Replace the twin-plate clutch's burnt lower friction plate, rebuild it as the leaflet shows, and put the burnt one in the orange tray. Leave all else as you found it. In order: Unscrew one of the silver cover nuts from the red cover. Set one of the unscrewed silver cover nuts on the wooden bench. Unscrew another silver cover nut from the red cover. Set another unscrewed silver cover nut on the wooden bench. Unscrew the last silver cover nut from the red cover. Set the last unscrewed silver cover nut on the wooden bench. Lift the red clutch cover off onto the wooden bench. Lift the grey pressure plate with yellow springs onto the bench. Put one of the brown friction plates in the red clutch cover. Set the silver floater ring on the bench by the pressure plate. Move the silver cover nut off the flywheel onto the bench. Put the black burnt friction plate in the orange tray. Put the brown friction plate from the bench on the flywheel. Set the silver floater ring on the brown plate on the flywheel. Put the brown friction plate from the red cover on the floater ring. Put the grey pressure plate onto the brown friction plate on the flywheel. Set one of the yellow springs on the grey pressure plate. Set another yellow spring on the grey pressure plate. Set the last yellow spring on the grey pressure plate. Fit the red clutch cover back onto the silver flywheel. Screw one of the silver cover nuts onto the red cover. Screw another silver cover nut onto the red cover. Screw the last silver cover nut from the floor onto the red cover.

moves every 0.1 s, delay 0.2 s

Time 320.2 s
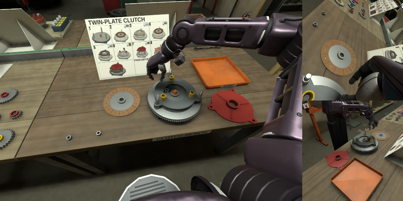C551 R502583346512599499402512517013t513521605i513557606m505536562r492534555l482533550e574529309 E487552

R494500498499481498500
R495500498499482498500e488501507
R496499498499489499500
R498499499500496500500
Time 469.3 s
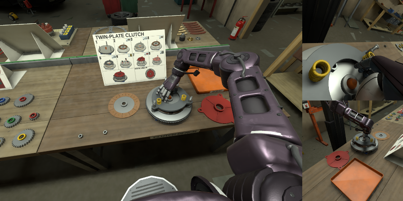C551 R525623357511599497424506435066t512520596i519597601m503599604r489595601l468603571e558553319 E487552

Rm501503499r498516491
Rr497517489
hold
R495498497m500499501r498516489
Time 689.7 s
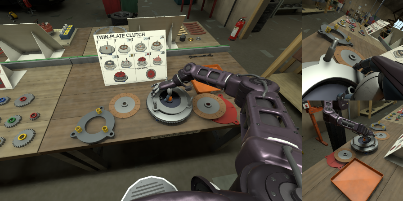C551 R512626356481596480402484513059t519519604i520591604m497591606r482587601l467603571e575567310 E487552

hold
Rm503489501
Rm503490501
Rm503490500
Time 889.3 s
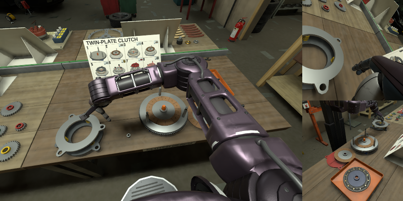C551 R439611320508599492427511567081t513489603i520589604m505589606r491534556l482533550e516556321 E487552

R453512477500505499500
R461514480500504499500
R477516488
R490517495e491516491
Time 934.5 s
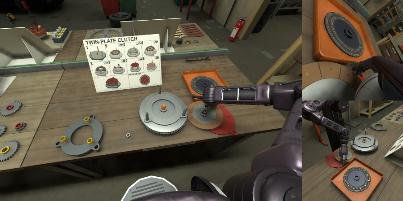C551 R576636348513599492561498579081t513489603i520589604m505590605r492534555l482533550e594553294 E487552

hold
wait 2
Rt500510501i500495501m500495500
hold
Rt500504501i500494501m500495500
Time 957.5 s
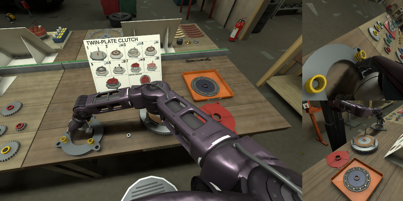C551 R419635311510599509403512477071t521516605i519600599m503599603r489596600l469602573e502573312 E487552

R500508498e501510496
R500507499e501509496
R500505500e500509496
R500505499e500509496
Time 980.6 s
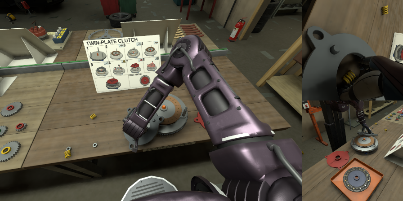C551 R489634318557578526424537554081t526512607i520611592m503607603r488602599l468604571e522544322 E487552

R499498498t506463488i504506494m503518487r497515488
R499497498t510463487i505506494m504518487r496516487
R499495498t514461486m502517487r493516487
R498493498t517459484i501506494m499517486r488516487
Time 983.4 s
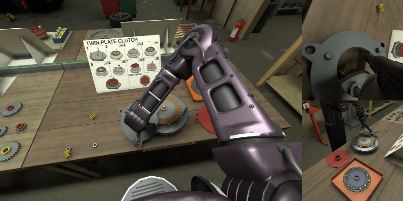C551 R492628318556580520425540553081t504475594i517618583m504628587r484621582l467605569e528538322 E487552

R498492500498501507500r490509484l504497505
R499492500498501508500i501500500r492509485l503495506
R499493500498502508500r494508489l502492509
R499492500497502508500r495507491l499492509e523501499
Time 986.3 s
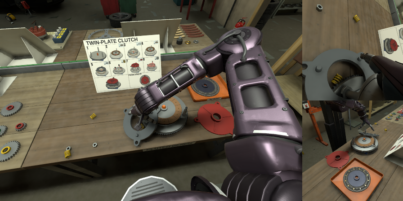C551 R488620319536593500424529558081t505475595i522619584m504628587r485621582l468604571e546539322 E487552

R490507499508497494500
R491507499508497494500
R491507499508497494500
R492507499508497495500
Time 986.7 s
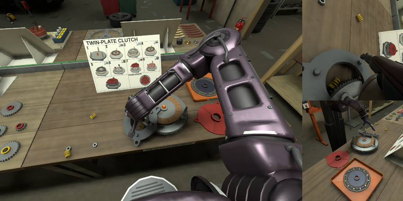C551 R485622319542590510424529558081t505475595i522619584m504628587r485621582l468604571e539540323 E487552

R493507499507498495500e477503499
R495506499506498496500
R495505499506498496500
R496505499505498497500
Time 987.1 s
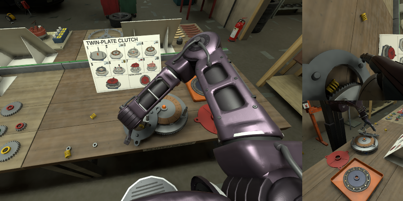C551 R482625320549585522424529558081t505475595i522619584m504628587r485621582l468604571e527542323 E487552

R497504499504499497500
R498502499
hold
hold
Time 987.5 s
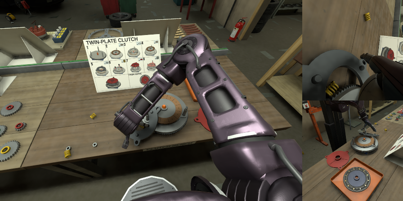C551 R481626320552581528424528559081t505475595i522619584m504628587r485621582l468604571e523544322 E487552

hold
hold
hold
R500500499
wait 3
Rt516509507i499491509m499496505r502489510
Rt517518509i498493507m499489511r503484513
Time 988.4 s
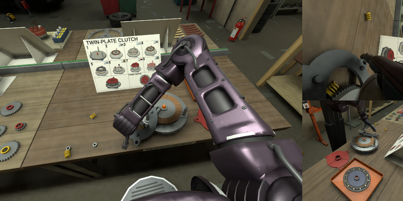C551 R481627320552581528424528559081t505475595i522619584m504629586r485621582l468604571e523544322 E487552

Rt517523508i497484512m499484514r503484512
Rt508524505i498483511m500486511r502482510
Ri498483510m500493505r501482508
Rt501509501i499489505r501485505
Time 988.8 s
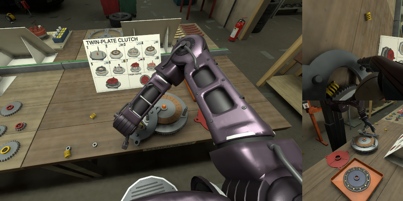C551 R481627320552581528424528559081t523494604i519604597m503614600r488605595l468604571e523544322 E487552

Ri500494502
Ri500494502
Rt500499499i500494501
Rt500500499i500494501
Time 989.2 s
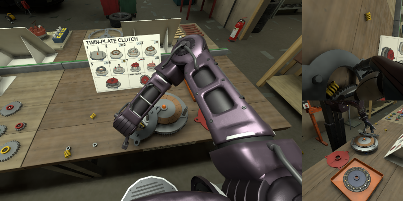C551 R481627320552581528424528559079t525507606i518589604m503608604r490588602l468604571e523544322 E487552

Rt500504499
Rt500507499
hold
R499501500501500499500
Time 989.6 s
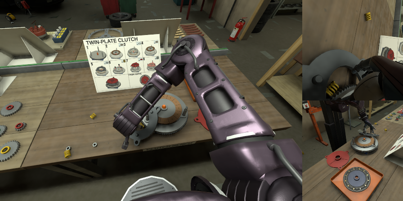C551 R481627320552581528424528559073t525510605i518582605m503608604r490587602l468604571e523544322 E487552

R498502501502499499500
R498503501503499499500
R499503500502500499500
R500503500
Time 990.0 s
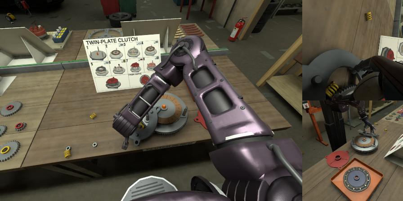C551 R480627321552580530424528559069t525514604i518582605m503609604r490587602l468604571e521545322 E487552

R500503500
R500502500
Rm499504497
R500500499
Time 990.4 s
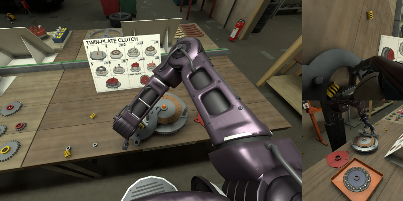C551 R481629321553579531424528559069t525514604i518582605m503609604r490587602l468604571e521546322 E487552

Rm499508494
hold
Rm500508494
Rm500504497
Rm499501499
Rm499502498
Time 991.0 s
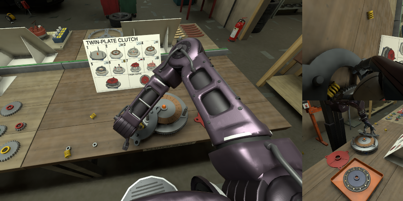C551 R481629321553579531424528559071t525514604i518582605m503613601r490587602l468604571e521546322 E487552

Rm498505496
Rm498508494
hold
hold
hold
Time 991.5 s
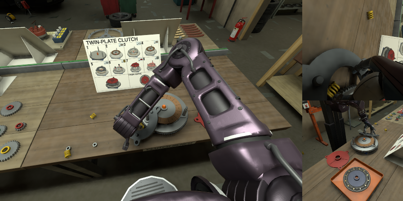C551 R481629321553579531424528559074t525514604i518582605m502618597r490587602l468604571e521546322 E487552

hold
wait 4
R498497498e496494499
R497494497e493489498
R497492497e491486497
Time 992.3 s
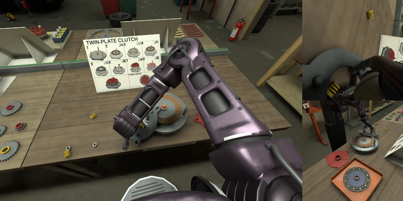C551 R481629321553579531424528559075t525514604i518582605m501620595r490587602l468604571e521546322 E487552

R497493498e494488498
R497494499e495492498
R498497498
R499498498
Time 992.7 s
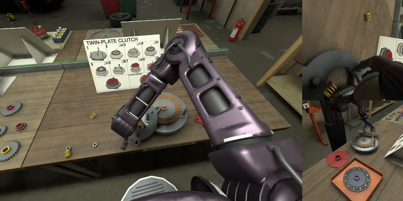C551 R479626320553579531424528559075t525514604i518582605m501620595r490587602l468604571e518541321 E487552

R499499499
hold
hold
hold
Rm501503497
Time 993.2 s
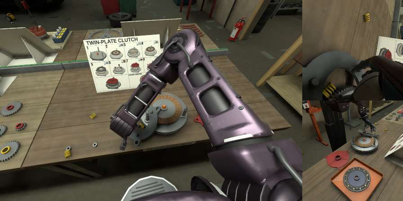C551 R479626320553579531424528559075t525514604i518582605m501620595r490587602l468604571e518540321 E487552

Rm502494505
Rm501490507
hold
Rm500493504
Rm500492504
Rm500492503
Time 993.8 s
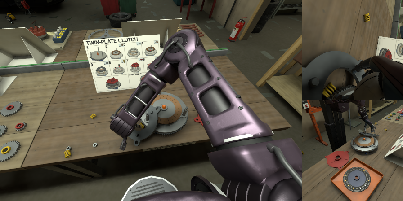C551 R479626320553579531424528559069t525514604i518582605m503610602r490587602l468604571e518540321 E487552

Rm500493502
Rm500494501
Rm500493501
Rm500493501
Rm500493500
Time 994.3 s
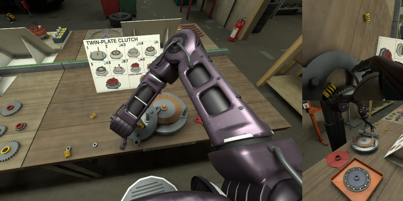C551 R479626320553579531424528559064t525514604i518582605m503599606r490587602l468604571e518540321 E487552

Rm500493500
R500500499m500493500
R501501499m500493499
R502502500m500494499
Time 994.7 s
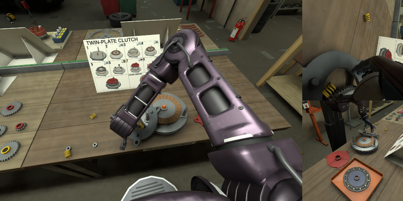C551 R479626320553579531424528559060t525514604i518582605m503590607r490587602l468604571e518540321 E487552

R502503501
R502504501
R501505500
hold
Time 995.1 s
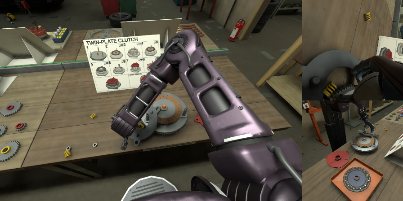C551 R480626320553579531424528559056t525514604i518582605m503583606r490587602l468604571e518541321 E487552

R500501499
hold
hold
hold
R501502500
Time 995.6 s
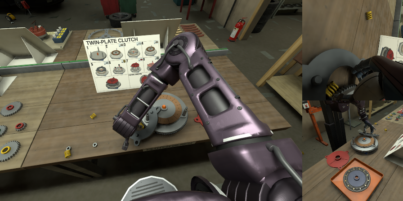C551 R481628321553579531424528559056t525514604i518582605m503582606r490587602l468604571e519542322 E487552

R502504500
R502506500
R502507501
R502508501
R503508501
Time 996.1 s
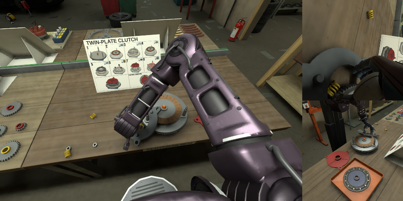C551 R481630321553579531424528559056t525514604i518582605m503582606r490587602l468604571e519544322 E487552

R503508501
R503507501
R502506501
R502505500
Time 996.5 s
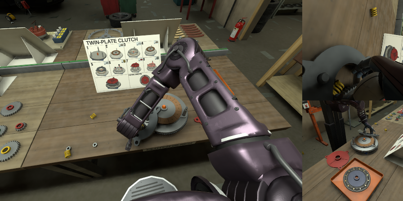C551 R483633322553579531424528559056t525514604i518582605m503582606r490587602l468604571e520546322 E487552

hold
R500501499m501500499
hold
hold
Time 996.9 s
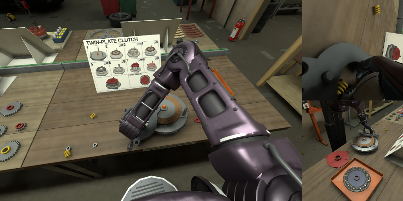C551 R484635322553579531424528559055t525514604i518582605m503581605r490587602l468604571e520548322 E487552

Rt501499500m501501499
Rm501502500
Rt501498500m501503501
Rt501496500m501505501
R499500497t501497500
R499500495t502498500m500504500
R500500493
R500500492
R500500490t501498500m500497499e495500499
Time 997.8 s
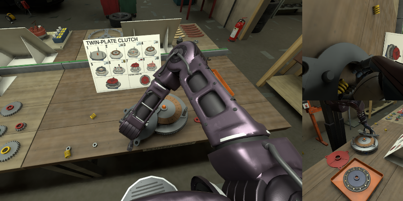C551 R484635321553579531424528559055t525515604i518582605m504584606r490587602l468604571e520548322 E487552

R500500489t501495500m499494498e494499499
R500499490t502492499m499494498
R500500490t503488499m500499500
R500500490t506486499m500502501
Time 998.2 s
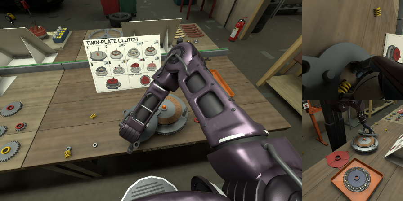C551 R484635319553579531424528559053t524517604i518582605m503582605r490587602l468604571e519548322 E487552

R501500491t504489499
R501501492t504494499
R501501492t504497499m501503500
Rt504500500m501504500
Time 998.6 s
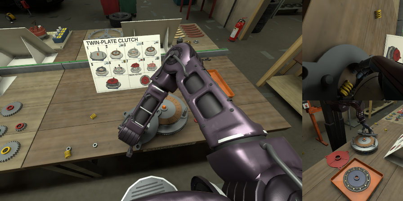C551 R484635317553579531424528559057t523512604i518582605m503581605r490587602l468604571e518548321 E487552

Rt504502501m502504500
Rt503504501
R499501496t503505501
Rm500499500
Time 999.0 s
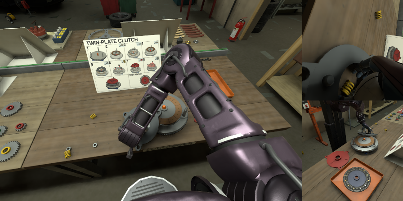C551 R484635316553579531424528559055t521516604i518582605m504584605r490587602l468604571e518549321 E487552

hold
hold
R500500499t507489498m499499500
R501500500t511485497m498498500
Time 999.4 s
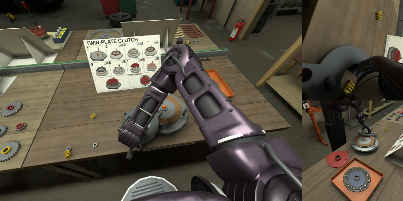C551 R484635315553579531424528559050t521520605i518582605m504583605r490587602l468604571e517549322 E487552

R501500500501500501500t512486496m499499500
R502501500t509486497
R502501499501500501500t504485499m500503499
R502502500501500501500t504482500m501505499
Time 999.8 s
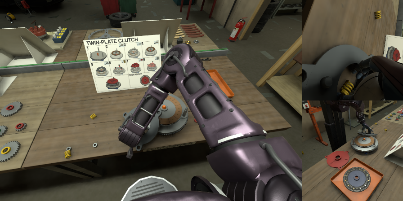C551 R484635316552579531424527559053t527515602i518582605m503580606r490587602l468604571e518549321 E487552

R503503501501500501500t504480500m501507499r499501500
R504504502501500502500t504482500m501510499
R505505503t504488499m501512498r498503500
R505506503502500501500
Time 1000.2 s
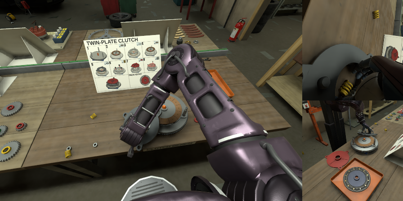C551 R484635317551580532424525560061t527507604i518582605m504579605r490585602l468604571e519549322 E487552

R506507504502501501500
R506508505502501501500
R506508505
R504506504501500501500
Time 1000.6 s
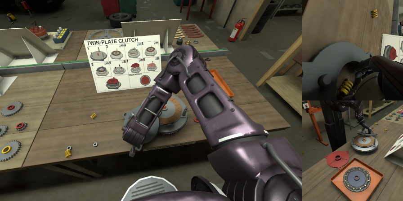C551 R485636319549581534423521560063t528507605i518582605m505581605r489587603l468604571e521551323 E487552

R503505504
R502504503500501500500
hold
R501503503t514493496m497499500r501500499
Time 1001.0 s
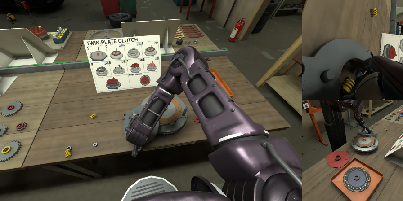C551 R486637320547581535422519560064t529506605i518582605m506583605r489587603l468604571e522551323 E487552

Rt516498496m495497500r502500499
Rt514501497m494497500r502500498
R499501499500501499500t512503497m495500499r501503498
R499500499t510504497m497503499r500506498
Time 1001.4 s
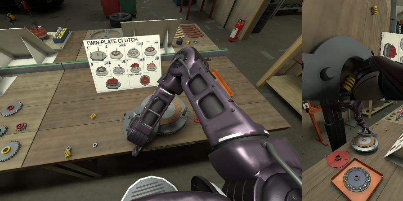C551 R486638320547581535423519560062t539506603i518582605m502579606r491584602l468604571e523552323 E487552

Rt506504498m500506499r499509498
Rt507488496i500510497m498513499r499513497
Rt506478494i502519493m499519496r498519493
Rt504469492i502518493m499519496r497519493
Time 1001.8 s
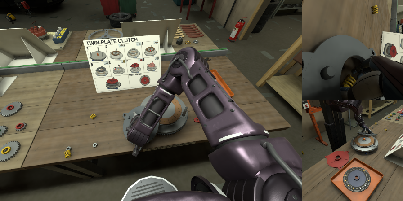C551 R487638320548581534423520561057t543514603i518584605m501583605r491587602l468604571e522552323 E487552

Rt502459487i502516492m500520495r495518492
Rt503459486i501510493m499520494r493518492
Rt505460482i500511492m498520493r490518492
Rt509464479i499507495r487517492
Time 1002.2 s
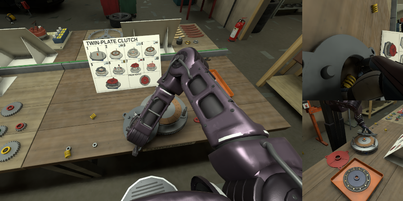C551 R487638320548581534424519562076t539507604i520602598m502589606r492590602l468604571e522552323 E487552

Rt510466479i499507495m496519493r486517491
hold
hold
hold
R495497498
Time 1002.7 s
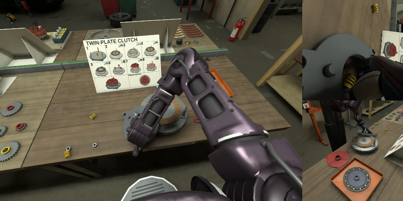C551 R487638320548581535423519561081t539499602i518604597m500594607r489592602l467604571e522552322 E487552

R495496498
R495495498
R495494498
R495492498
R495491497
R495490497e497490500
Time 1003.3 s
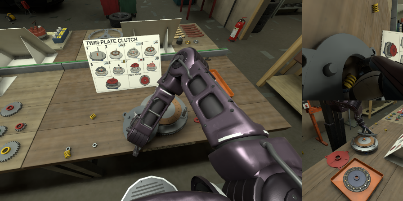C551 R487638320548581535423520561081t539499602i518604597m500594607r489592602l467604571e522552322 E487552

R495490498
R495490498
R496489498
R496489499t505482493i502502499m499519491r500517491
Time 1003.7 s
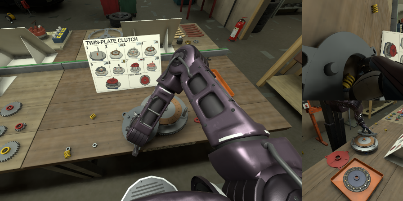C551 R487637319549581534424520561081t541500601i519606595m501595607r489591602l467604571e522550322 E487552

R497488499t501473490i503502498r500518491
R497489499t499473490i504504496m497519490
R497490499t504469488m493519490r494518491
R498490500t511469483i501507494m487518489r488518490
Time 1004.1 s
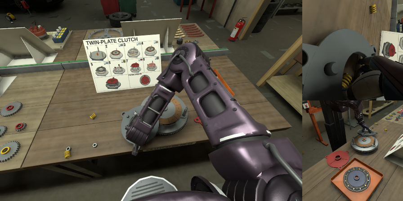C551 R487635319549581534424521561081t540507605i521606595m505598606r494593602l467604571e522548322 E487552

R499491500t511468482i499508494m486518488r486517490
R499491499
R499493498
Rt499467489i501496504m496512492r495510493
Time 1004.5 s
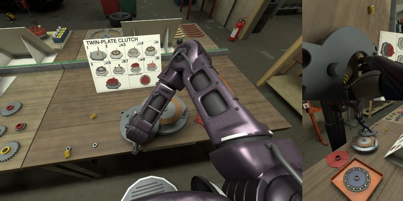C551 R488633320549580534423521561081t545508602i520609593m503603605r492597601l467604571e523547322 E487552

Rt497470492i501493506m496511492r493509494
Rt495470492i501492506m495511492r491509494
Ri500498501m491512491r487513492
R498494498t505470488i500502498m488515490r486516491
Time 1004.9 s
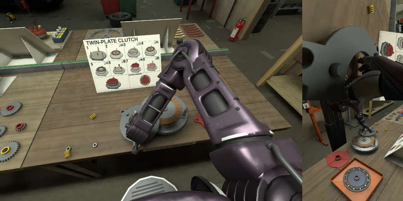C551 R488633320549580534424521561081t540507604i520606596m503601605r492594601l467604571e523547322 E487552

R498493498t512467484i499504497m486517489r486517490
R498492498
R499492497
R499491497
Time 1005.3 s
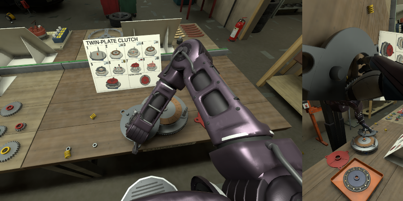C551 R488633320549580534424521561080t538511605i520606595m500600605r489593601l467604571e524546322 E487552

R500490498
R500489499
R500489499
R499485498
